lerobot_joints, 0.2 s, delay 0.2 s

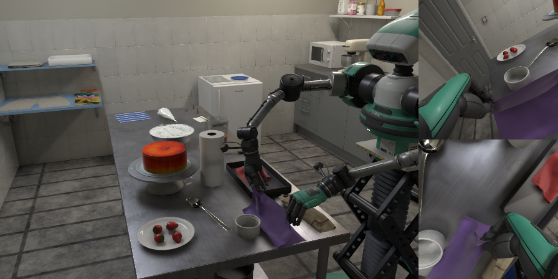R joints 93 21 -119 61 122 -67 120, 548 -75 931, -10 75 -65, -12 -66 -74, 0, tips 14 42 124, 23 49 125, 4 49 127, -12 47 121, -28 49 109. L joints 92 47 -125 111 3 -53 120, 529 143 930, 35 -14 -93, -94 -8 -34, 0, tips 14 -40 125, 21 -49 125, 5 -48 126, -13 -47 122, -28 -49 109. Torso joints 351. Base. Camera 1100 1073 1594, -28 -90 -34, -95 30 -1
{"right_j1.pos": 93.0, "right_j2.pos": 21.4, "right_j3.pos": -119.2, "right_j4.pos": 60.6, "right_j5.pos": 121.7, "right_j6.pos": -66.8, "right_j7.pos": 120.2, "right_grip.pos": 0, "right_thumb_x.pos": 13.7, "right_thumb_y.pos": 42.0, "right_thumb_z.pos": 124.1, "right_index_x.pos": 23.4, "right_index_y.pos": 49.4, "right_index_z.pos": 125.4, "right_middle_x.pos": 4.4, "right_middle_y.pos": 48.8, "right_middle_z.pos": 126.7, "right_ring_x.pos": -12.4, "right_ring_y.pos": 46.7, "right_ring_z.pos": 121.2, "right_little_x.pos": -28.0, "right_little_y.pos": 49.5, "right_little_z.pos": 109.2, "left_j1.pos": 91.7, "left_j2.pos": 47.2, "left_j3.pos": -125.4, "left_j4.pos": 111.2, "left_j5.pos": 3.4, "left_j6.pos": -53.1, "left_j7.pos": 120.0, "left_grip.pos": 0, "left_thumb_x.pos": 13.9, "left_thumb_y.pos": -40.0, "left_thumb_z.pos": 124.9, "left_index_x.pos": 21.4, "left_index_y.pos": -49.3, "left_index_z.pos": 125.3, "left_middle_x.pos": 4.9, "left_middle_y.pos": -48.0, "left_middle_z.pos": 125.9, "left_ring_x.pos": -12.7, "left_ring_y.pos": -46.9, "left_ring_z.pos": 121.6, "left_little_x.pos": -27.8, "left_little_y.pos": -49.2, "left_little_z.pos": 108.9, "t1.pos": 351.5, "forward.pos": 0.0, "left.pos": 0.0, "turn_left.pos": 0.0}

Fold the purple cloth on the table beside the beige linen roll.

{"right_j1.pos": 96.6, "right_j2.pos": 22.3, "right_j3.pos": -124.9, "right_j4.pos": 72.2, "right_j5.pos": 112.9, "right_j6.pos": -58.8, "right_j7.pos": 129.8, "right_grip.pos": 0, "right_thumb_x.pos": 17.3, "right_thumb_y.pos": 58.9, "right_thumb_z.pos": 117.2, "right_index_x.pos": 20.0, "right_index_y.pos": 38.2, "right_index_z.pos": 120.8, "right_middle_x.pos": 4.5, "right_middle_y.pos": 42.2, "right_middle_z.pos": 122.9, "right_ring_x.pos": -12.4, "right_ring_y.pos": 47.4, "right_ring_z.pos": 122.1, "right_little_x.pos": -27.9, "right_little_y.pos": 50.2, "right_little_z.pos": 109.2, "left_j1.pos": 85.6, "left_j2.pos": 47.4, "left_j3.pos": -123.1, "left_j4.pos": 112.2, "left_j5.pos": -1.4, "left_j6.pos": -57.9, "left_j7.pos": 118.6, "left_grip.pos": 0, "left_thumb_x.pos": 16.7, "left_thumb_y.pos": -60.5, "left_thumb_z.pos": 116.9, "left_index_x.pos": 20.3, "left_index_y.pos": -38.0, "left_index_z.pos": 120.8, "left_middle_x.pos": 4.8, "left_middle_y.pos": -42.7, "left_middle_z.pos": 123.2, "left_ring_x.pos": -12.7, "left_ring_y.pos": -46.9, "left_ring_z.pos": 121.6, "left_little_x.pos": -27.7, "left_little_y.pos": -49.8, "left_little_z.pos": 108.9, "t1.pos": 352.1, "forward.pos": 0.0, "left.pos": 0.0, "turn_left.pos": 0.0}
